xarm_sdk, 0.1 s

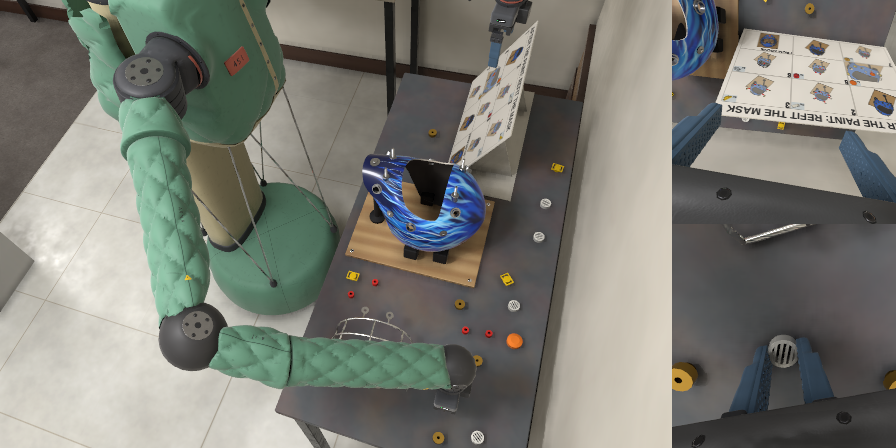R 846 -461 734, 1 0 -100, -16 99 0, 24. L 705 223 1141, 0 0 -100, 0 100 0, 110. Base. Camera 880 -822 2044, -30 44 -85, 90 43 -10
right.set_servo_cartesian([846.5, -461.4, 734.4, -179.9, 0.3, -170.9])
right.set_gripper_position(187)
left.set_servo_cartesian([704.9, 223.3, 1140.8, 179.9, -0.1, -180.0])
left.set_gripper_position(850)
base.move(0.0, 0.0, 0.0)

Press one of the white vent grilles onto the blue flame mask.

right.set_servo_cartesian([844.5, -459.4, 747.0, -179.9, 0.3, -170.9])
right.set_gripper_position(2)
left.set_servo_cartesian([705.5, 223.0, 1140.4, 179.9, -0.1, -180.0])
base.move(0.1, 0.0, 0.0)
